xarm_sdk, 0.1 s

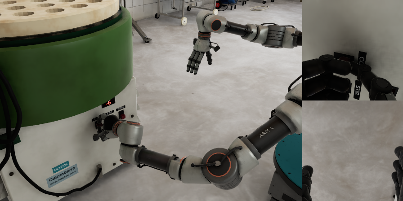R 670 23 473, 0 0 -100, 0 100 0, 126, tips 0 -75 145, 23 74 147, 0 74 147, -23 74 147. L 736 600 369, 95 -4 -31, 31 -1 95, 0, tips 0 1 145, 23 -11 109, 0 -11 108, -23 -11 108. Camera -82 1077 1020, 63 -59 -51, -68 -73 0
right.set_servo_cartesian([669.6, 23.1, 473.1, -180.0, 0.0, -180.0])
right.set_gripper_position(850)
right.move_thumb(0.0, -75.3, 145.1)
right.move_index(23.0, 73.6, 146.7)
right.move_middle(0.0, 73.6, 146.7)
right.move_ring(-23.0, 73.6, 146.7)
left.set_servo_cartesian([736.2, 600.1, 369.4, 108.0, 0.3, 87.5])
left.set_gripper_position(0)
left.move_thumb(0.0, 0.6, 145.4)
left.move_index(23.0, -10.7, 108.5)
left.move_middle(0.0, -11.5, 107.9)
left.move_ring(-23.0, -11.4, 107.8)

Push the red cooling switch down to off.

right.set_servo_cartesian([669.7, 23.2, 472.8, -180.0, 0.0, -180.0])
left.set_servo_cartesian([736.2, 600.0, 363.4, 108.1, 0.3, 87.5])
left.move_thumb(0.0, -0.5, 145.0)
left.move_index(23.0, -11.6, 108.6)
left.move_middle(0.0, -12.1, 108.5)
left.move_ring(-23.0, -11.5, 107.7)
